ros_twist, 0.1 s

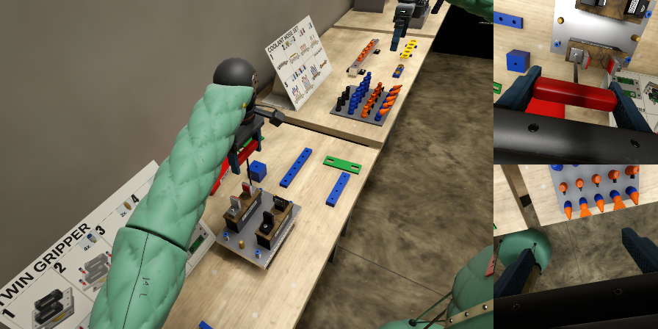R 513 -671 318, 0 0 -100, 0 -100 0, 110. L 699 5 262, 0 0 -100, 3 100 0, 83. Base. Camera 376 408 738, 45 -56 -70, -83 -54 -11

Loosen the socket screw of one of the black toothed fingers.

right_twist: {linear: {x: 0.000, y: 0.000, z: 0.000}, angular: {x: 0.00, y: 0.00, z: 0.00}}
right_gripper: {position: 0.110}
left_twist: {linear: {x: -0.006, y: 0.000, z: -0.003}, angular: {x: 0.02, y: -0.08, z: 2.04}}
left_gripper: {position: 0.060}
cmd_vel: {linear: {x: 0.000, y: 0.000}, angular: {z: 0.00}}
